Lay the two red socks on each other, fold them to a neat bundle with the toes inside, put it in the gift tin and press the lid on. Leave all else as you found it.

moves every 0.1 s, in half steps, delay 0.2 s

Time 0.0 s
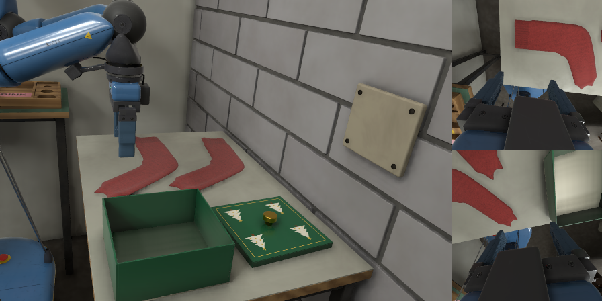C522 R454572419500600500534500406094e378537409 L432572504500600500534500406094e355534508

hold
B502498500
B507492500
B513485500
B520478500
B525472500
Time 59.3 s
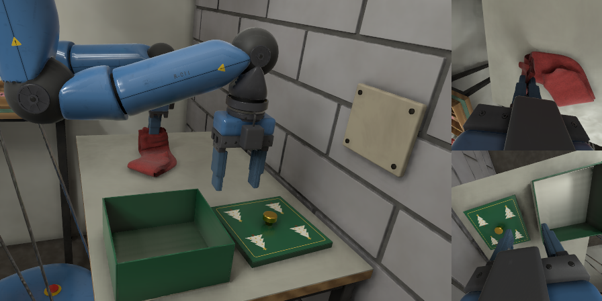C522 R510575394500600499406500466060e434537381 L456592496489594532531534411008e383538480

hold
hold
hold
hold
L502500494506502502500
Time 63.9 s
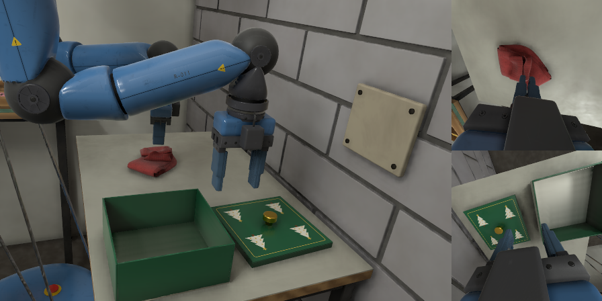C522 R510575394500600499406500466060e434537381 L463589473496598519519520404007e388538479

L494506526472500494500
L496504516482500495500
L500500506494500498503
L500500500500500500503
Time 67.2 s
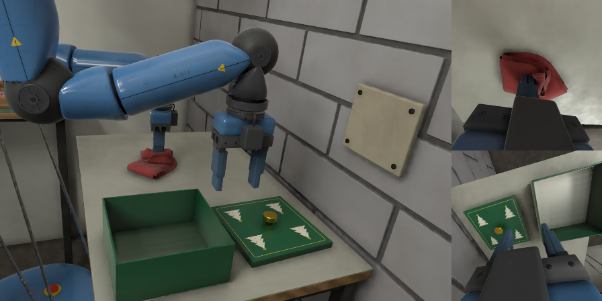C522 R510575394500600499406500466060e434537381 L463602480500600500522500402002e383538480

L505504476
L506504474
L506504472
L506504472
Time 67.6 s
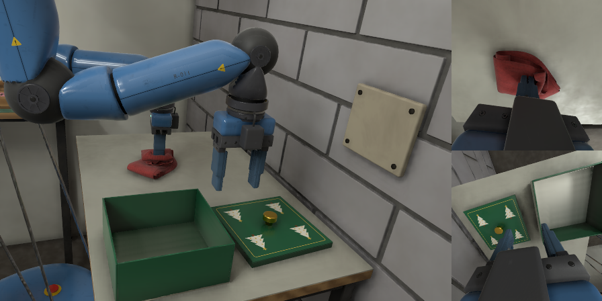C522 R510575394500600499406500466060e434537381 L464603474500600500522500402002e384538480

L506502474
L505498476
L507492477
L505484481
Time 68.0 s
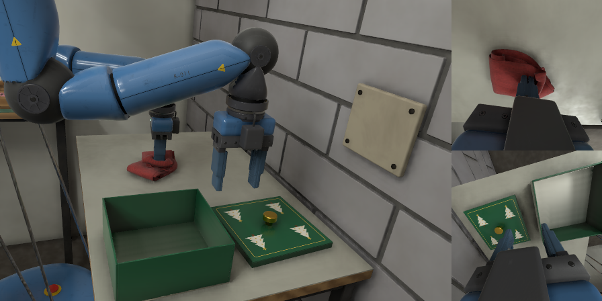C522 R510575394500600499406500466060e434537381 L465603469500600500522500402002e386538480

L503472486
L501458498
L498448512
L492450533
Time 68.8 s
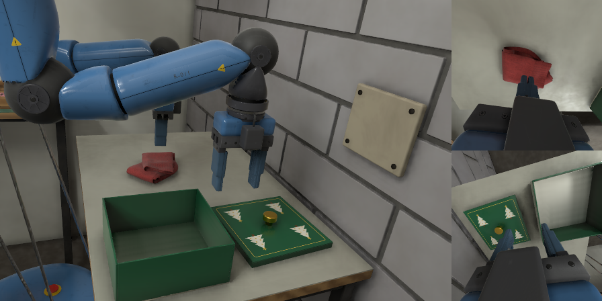C522 R510575394500600499406500466060e434537381 L464588473500600500522499402002e384538480

L483488577
L483494573
L483498566
L486500553
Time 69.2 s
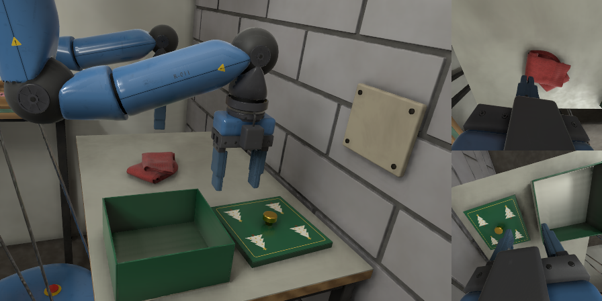C522 R510575394500600499406500466060e434537381 L460584490500600499522499402002e382538480

L490500537
L495500518
L500500506
hold
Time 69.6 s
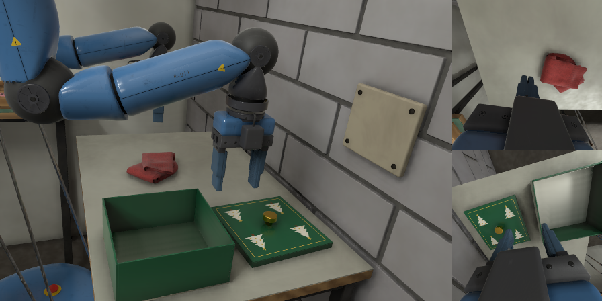C522 R510575394500600499406500466060e434537381 L458584500500600499522499402002e382538480

L500500500
R499500502 L500500500500500500506
R494500511500494500500 L495498507500498500500
R487500518502488501504 L490496515500496500511
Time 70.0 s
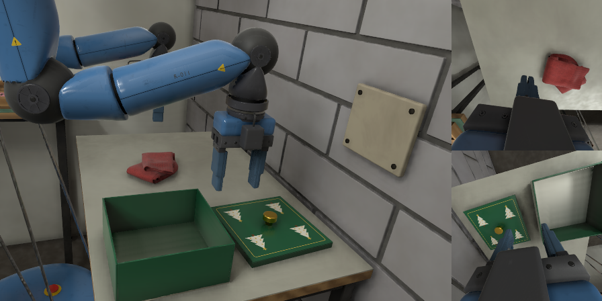C522 R510575394500600499406500466060e434537381 L458584500500600500522500402002e382538480

R483500523502484501500 L485494522
R480500529500482500503 L484494526500498500513
R477500532500480500500 L482494530500496500500
R476500534500480500500 L481492533500494500509
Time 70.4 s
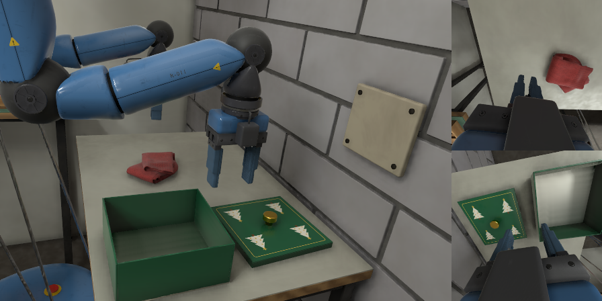C522 R506575399500600500410500455064e431537381 L455583505500600500524500403022e381538479

R475500538500478500500 L480490535502494501500
R474502541500476500500 L480492535502496501509
R470502544502474501503 L480492535500496500500
R469502548502472501505 L478492535500494500508
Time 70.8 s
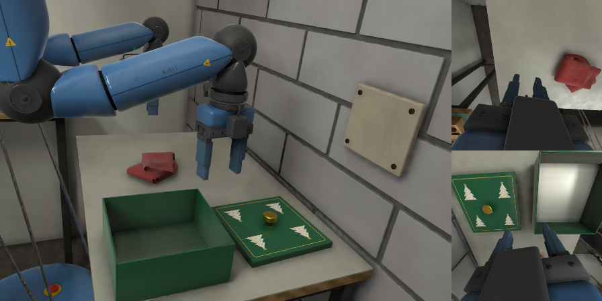C522 R501575408500600499419500441063e428537382 L451582513500600500528500404040e380538478

R467504552501472498500 L480492535502494501500
R467504554501472498505 L481492533502496501507
R466506556502470501500 L482492530500496500500
R465506557501470503500 L486492527500496500505
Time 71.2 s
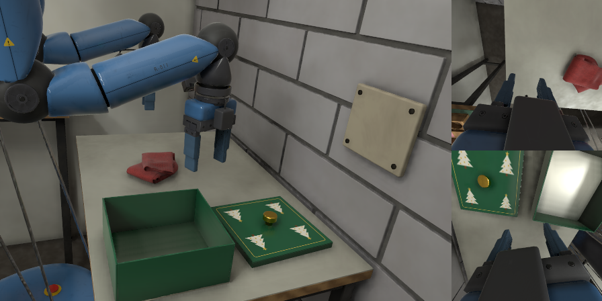C522 R494576419501600500434500425070e425538382 L446580520500600500532500405055e380538478

R463508559500470500500 L489494524500496500500
R462508560500470500505 L488496519
R461508562502470501500 L492498510
R461506562502470501500
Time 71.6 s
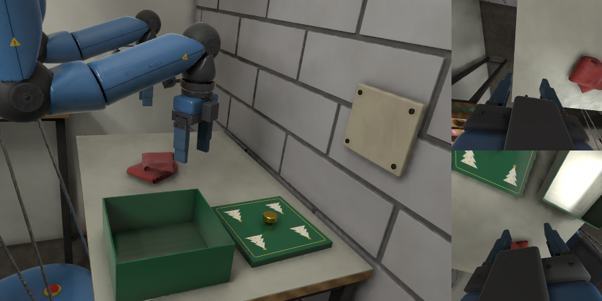C522 R486578432501600499453500412075e425538383 L444579525500600500534499406060e381538479

R461510564500468500500
R460514566500468500506
R459518568502470501500
R462522567502470501500
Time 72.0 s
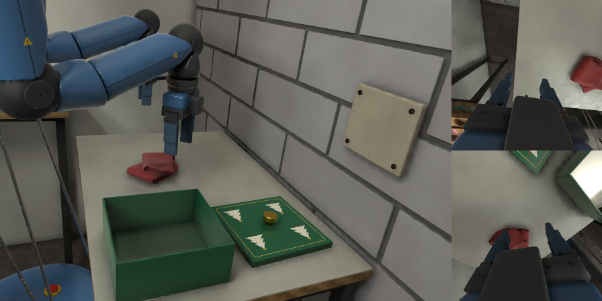C522 R477581446501600499476500403081e426537386 L443579526500600500534500406060e381538479

R465526564502472501500
R467528558502474501500
R470528551500478500500
R474530541500484500506
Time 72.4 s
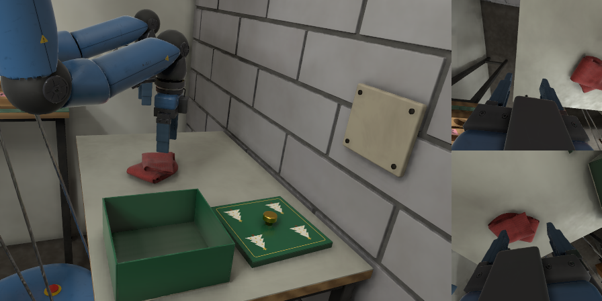C522 R470585459501600500495500400081e428537390 L443579526500600500534500406060e381538479

R478532535502488501500
R484534526502490501500
R488536521500492500500
R492534516500494500497
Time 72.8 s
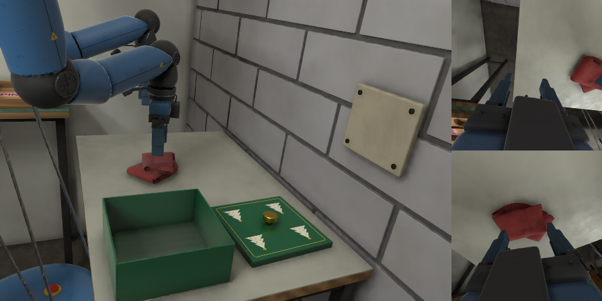C522 R464594468501600500508500400087e429536396 L443579526500600500534500406060e381538479

R496522509
R499506504
hold
hold
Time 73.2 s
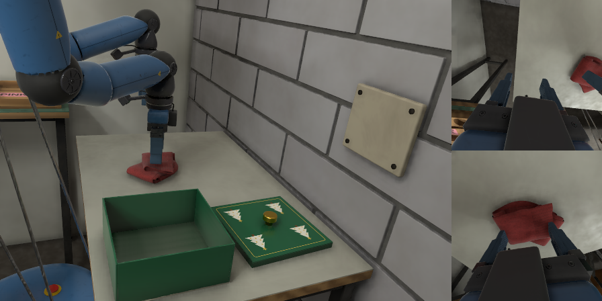C522 R463599471501600500511500401084e429535398 L443579526500600500534500406060e381538479

hold
hold
R501502498500500500494
R502504494
R502508494499500502500
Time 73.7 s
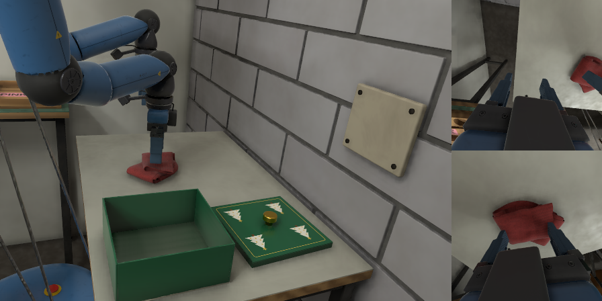C522 R463599471501600500510500401078e429535398 L443579526500600500534500406060e381538479

R501514498
R500520500
R500520500
R500518500
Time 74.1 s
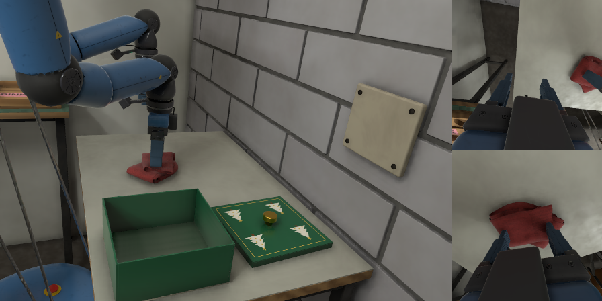C522 R463602470500600500510500401078e429535398 L443579526500600500534500406060e381538479

R500514500
R500510500
R500508500
R500506500
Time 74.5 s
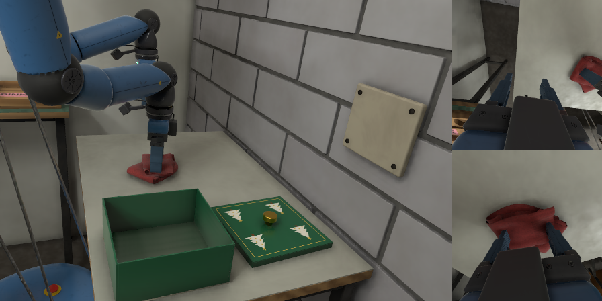C522 R463605470500600500510500401078e429535398 L443579526500600500534500406060e381538479

R500504500
R500504500
R500506500
hold
hold
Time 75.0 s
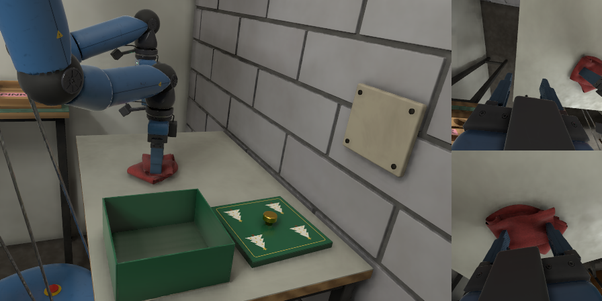C522 R463606470500600500510500401078e429535399 L443579526500600500534500406060e381538478

R500506500500500500492
hold
hold
hold
R498506499500500500493
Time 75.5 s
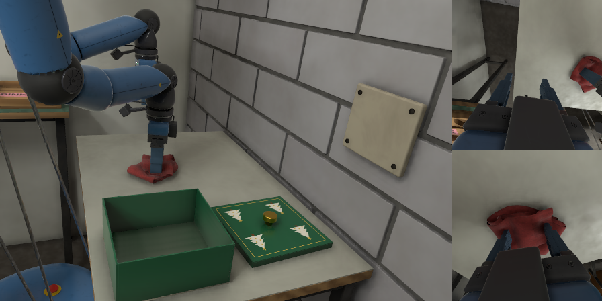C522 R463606470500600500510500401070e430535399 L443579526500600500534500406060e381538478

hold
hold
R501508498
R501508498500500500493
R499506497
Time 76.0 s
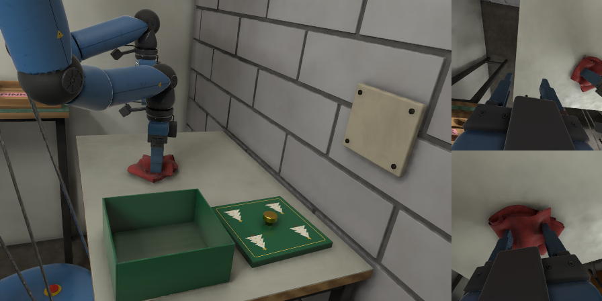C522 R463606470500600500510500401064e430535399 L443579526500600500534500406060e381538479

hold
hold
R499506497500500500492
hold
R499508497
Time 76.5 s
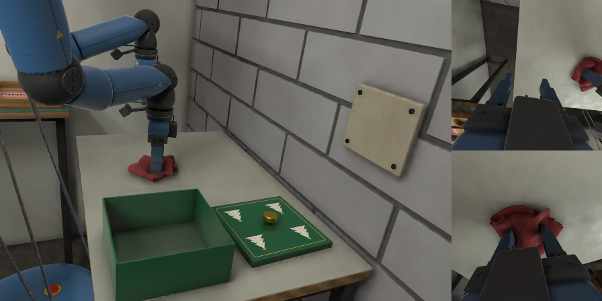C522 R463606470500600500510500401051e429535399 L443579526500600500534500406060e381538479

hold
R498506499500500500493
hold
R499508497
hold
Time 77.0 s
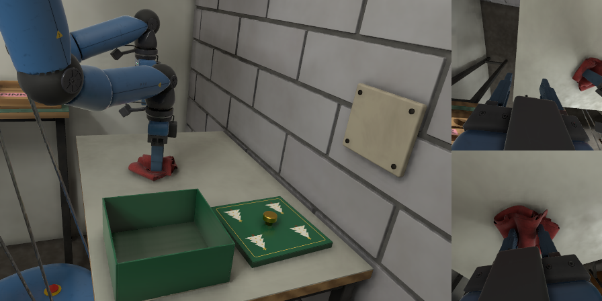C522 R463606470500600500510500401044e429535399 L443579526500600500534500406060e381538478

R499506497500500500492
hold
R499508497
hold
R499508497497500501492
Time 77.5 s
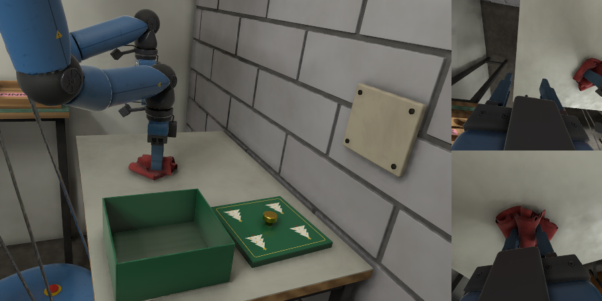C522 R463606470500600501511501401037e429535398 L443579526500600500534500406060e381538479

hold
R499506497500500500500
hold
R499508497500500500490
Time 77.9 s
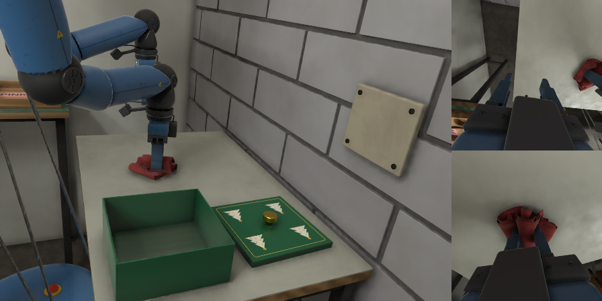C522 R463606470500600500511500401030e429535399 L443579526500600500534500406060e381538479

hold
hold
hold
R501506498500500500490
R499508497500500500490
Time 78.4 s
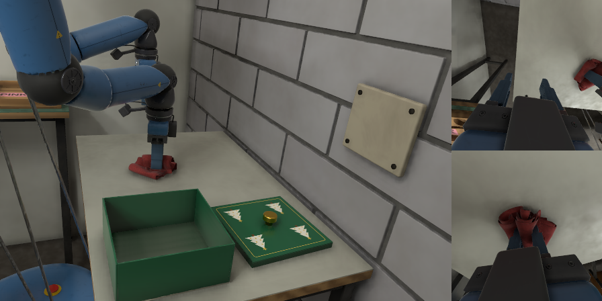C522 R463606470500600500511500401024e429535399 L443578526500600500534500406060e381538479

R499508497498502499490
hold
R499508497499500502490
hold
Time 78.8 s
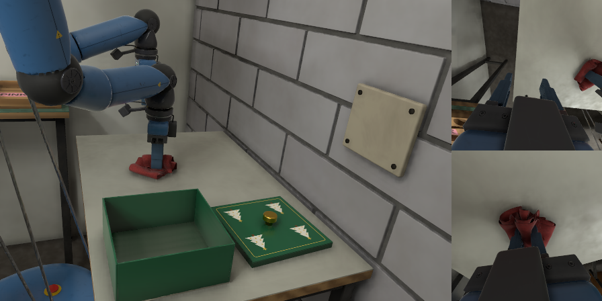C522 R463606470501600500510500400020e429535399 L443578526500600500534500406060e381538479

hold
R499506497
hold
R501508498500500500491
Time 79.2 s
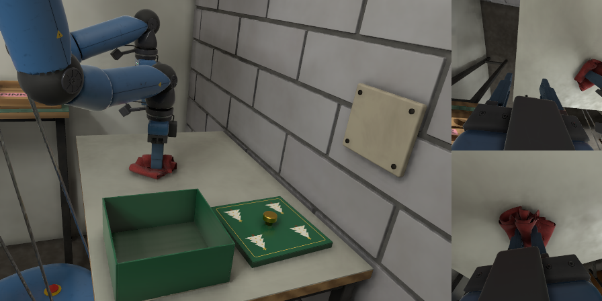C522 R463606470500600500510500401020e429535399 L443579526500600500534500406060e381538479

R501508498500500500491
R499506497500500500491
hold
hold
hold
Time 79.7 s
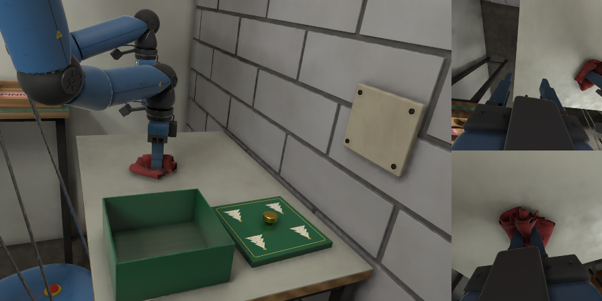C522 R463606470500600501511501401018e429535398 L443578526500600500534500406060e381538479

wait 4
R501496498498502499500
R501484498
R501474498
R499466497
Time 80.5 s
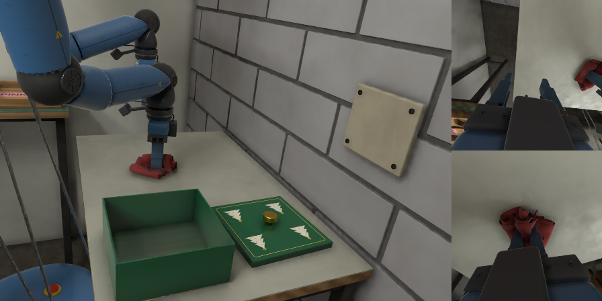C522 R463604470500600500510500401018e429535398 L443579526500600500534500406060e381538479

R500460496
R502458494
R502456488
R503454482
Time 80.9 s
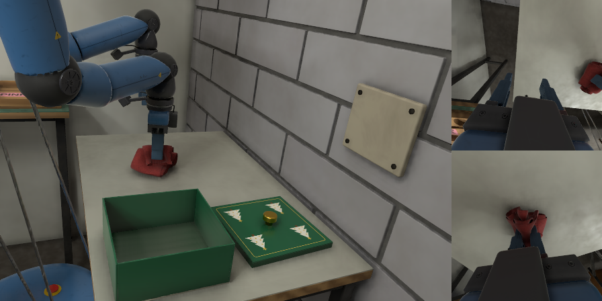C522 R463597469500600500510500401017e429536397 L443579526500600500534500406060e381538479

R504452472
R506454466
R506460462
R507466460
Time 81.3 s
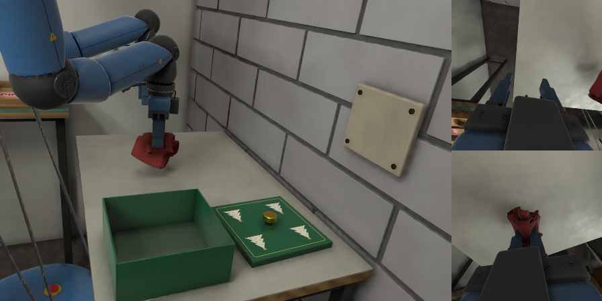C522 R464586464500600500510500401017e427536393 L443579526500600500534500406060e381538479

R507474458
R508480456
R508482456
R506484455
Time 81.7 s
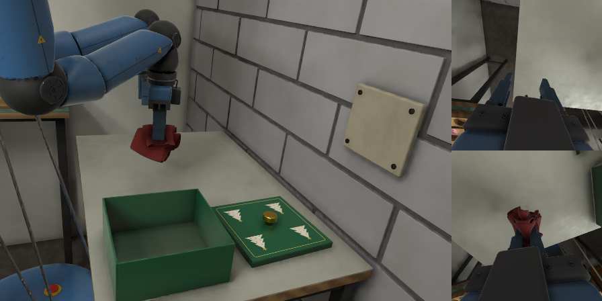C522 R466579455500600500510500401017e425537387 L443579526500600500534500406060e381538479

R506488455
R508490456
R507492458
R508494462
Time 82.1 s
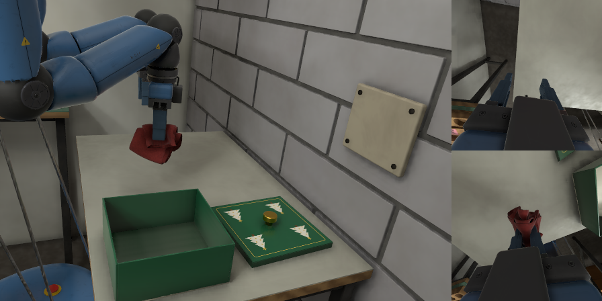C522 R467576447500600500510500401017e423538383 L443579526500600500534500406060e381538479

R506496466
R504498472
R502500484
hold
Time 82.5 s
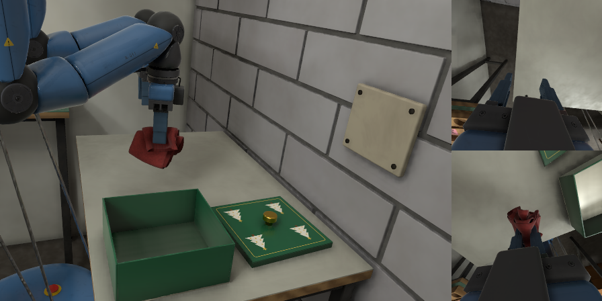C522 R469575437500600500510500401017e419538378 L443579526500600500534500406060e381538479

R500498500
hold
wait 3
R504500484
R510500469
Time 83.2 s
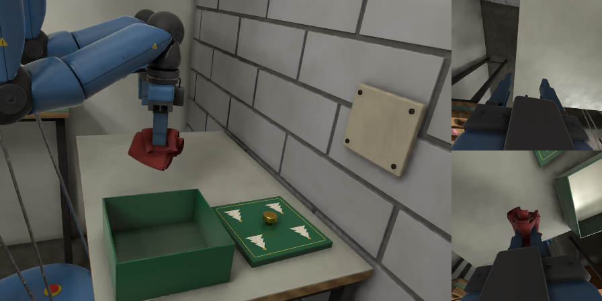C522 R469575436500600500510500401017e419538378 L443579526500600500534500406060e381538479

R511500459
R511500455
R513498449
R512498445
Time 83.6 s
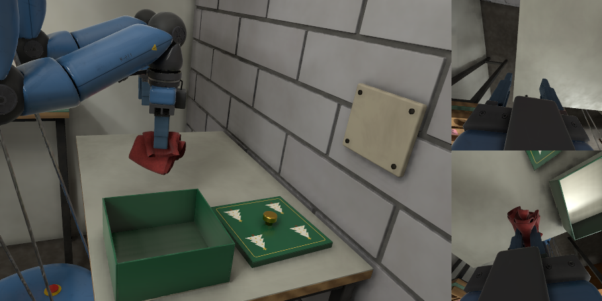C522 R471575429500600500510500401017e416538375 L443579526500600500534500406060e381538479

R514498441
R513500437
R514500435
R515500433
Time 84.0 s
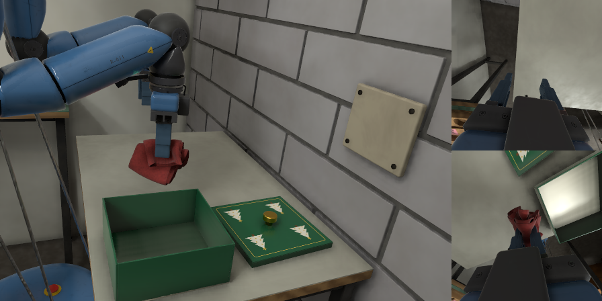C522 R474575417500600500510500401017e410537372 L443579526500600500534500406060e381538479

R517498432
R516500429
R516506425
R517512423
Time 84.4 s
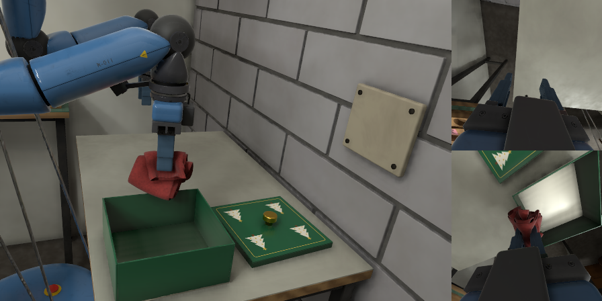C522 R477574402500600500510500401017e405537373 L443579526500600500534500406060e381538479

R515518427
R512524436
R507530458
R504536478
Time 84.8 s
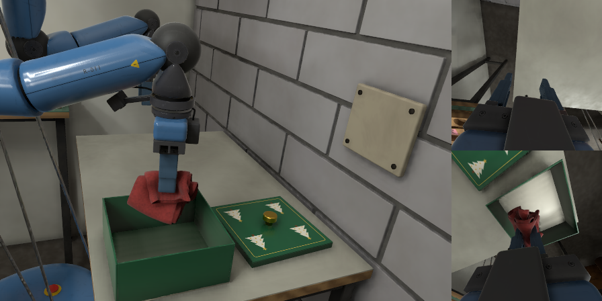C522 R481578386500600501510501401017e403536377 L443579526500600500534500406060e381538479

R502540488
R502544494
R501544498
R500542500
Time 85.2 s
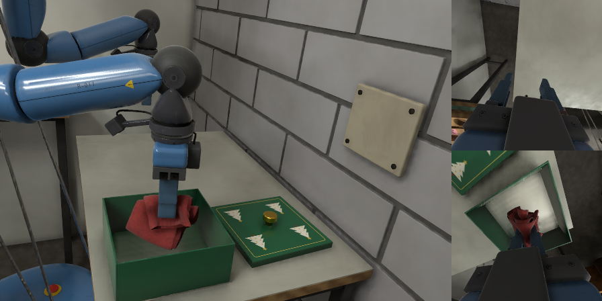C522 R482586381500600500510500401017e402536378 L443579526500600500534500406060e381538479

R499536502
R499528504
R498522510
R498518516
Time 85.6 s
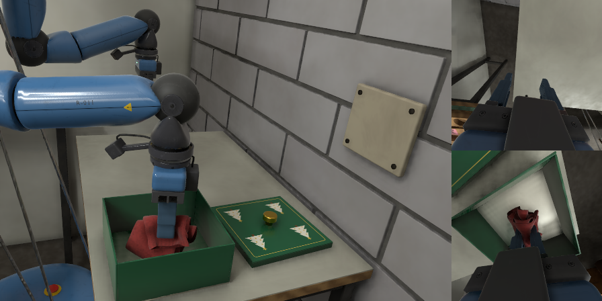C522 R482595381500600500510500401017e402536378 L443579526500600500534500406060e381538479

R497514518
R497512518
R499512515
R499512508
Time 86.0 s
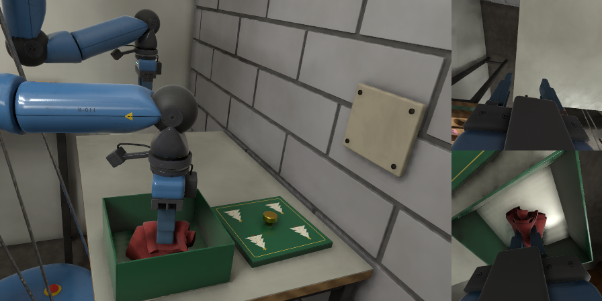C522 R481599384500600499510499401017e402536377 L443579526500600500534500406060e381538479

R500510500
R501510492
R500512489
R499512491
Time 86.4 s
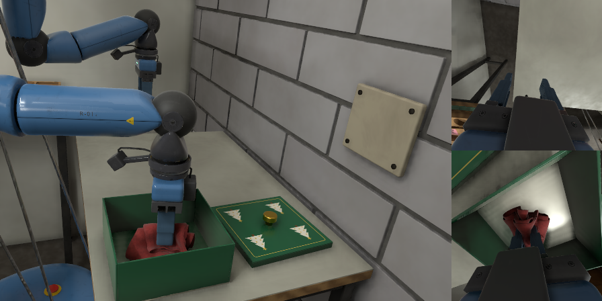C522 R481601385500600500510500401017e402536377 L443579526500600500534500406060e381538479

R500506496
hold
hold
hold
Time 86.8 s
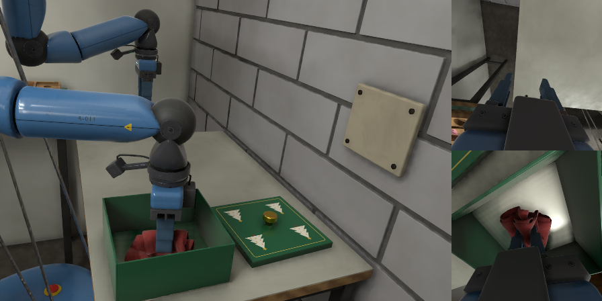C522 R481603384500600500510500401017e402536377 L443579526500600500534500406060e381538479

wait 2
R501504498
R501508498
R500504500
hold
R500504500
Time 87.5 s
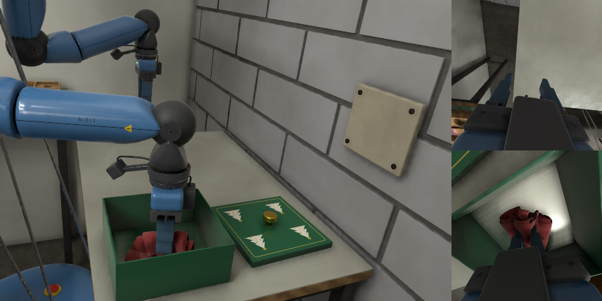C522 R481604384500600500510500401017e402536377 L443579526500600500534500406060e381538479

R500504500
hold
R500502500500500500506
R500504500
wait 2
R498504499499500502515
R498502499499500502503
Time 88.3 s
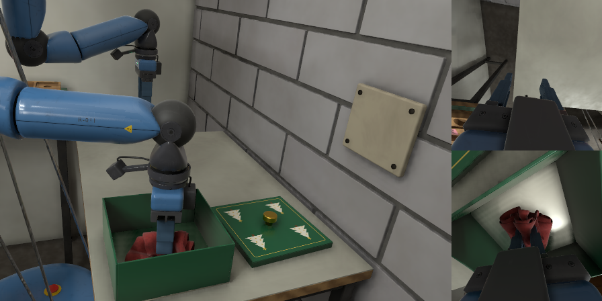C522 R481604384500600500510500401019e402536377 L443579526500600500534500406060e381538479

hold
R500500500
hold
hold
